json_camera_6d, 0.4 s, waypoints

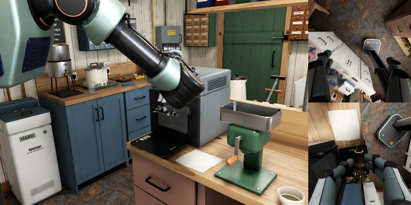R 63 35 992, 0 97 26, -77 17 -62, 24, tips 0 -22 145, 12 18 146, -12 21 146. L -724 -206 777, 4 96 28, 100 -4 -1, 126, tips 0 75 145, 12 -74 147, -12 -74 147. Camera 519, -4 -96 -28
{"right": {"position": [0.063, 0.035, 0.992], "rotation": [0.642, 0.198, -0.740, -0.766, 0.167, -0.620], "gripper": 0.024, "thumb": [0.000, -0.022, 0.145], "index": [0.012, 0.018, 0.146], "middle": [-0.012, 0.021, 0.146]}, "left": {"position": [-0.724, -0.206, 0.777], "rotation": [-0.004, -0.277, 0.961, 0.999, -0.039, -0.007], "gripper": 0.126, "thumb": [0.000, 0.075, 0.145], "index": [0.012, -0.074, 0.147], "middle": [-0.012, -0.074, 0.147]}}

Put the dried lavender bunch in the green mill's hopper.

{"right": {"position": [0.162, -0.030, 0.907], "rotation": [0.671, 0.051, -0.740, -0.740, 0.104, -0.664], "gripper": 0.009, "thumb": [0.000, -0.013, 0.142], "index": [0.012, 0.011, 0.144], "middle": [-0.012, 0.014, 0.145]}, "left": {"position": [-0.723, -0.206, 0.777], "rotation": [-0.004, -0.278, 0.960, 0.999, -0.039, -0.007], "gripper": 0.126, "thumb": [0.000, 0.075, 0.145], "index": [0.012, -0.074, 0.147], "middle": [-0.012, -0.074, 0.147]}}
